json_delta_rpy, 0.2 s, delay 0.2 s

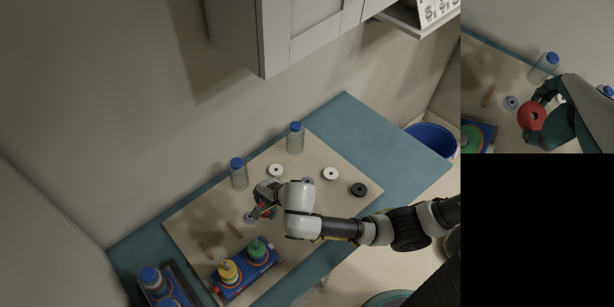R 563 -345 1032, 9 4 -99, 37 -93 0, 43, tips 15 17 124, 24 76 126, 6 74 125, -10 43 56, -22 42 51. Base. Camera 602 147 1965, 4 -60 -80, -99 9 -12

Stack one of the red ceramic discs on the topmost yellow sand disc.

{"arm": {"position": {"x": 30.8, "y": 34.6, "z": 12.3}, "rotation": {"roll": -0.1, "pitch": -0.2, "yaw": 5.5}, "grip": 0.30}}
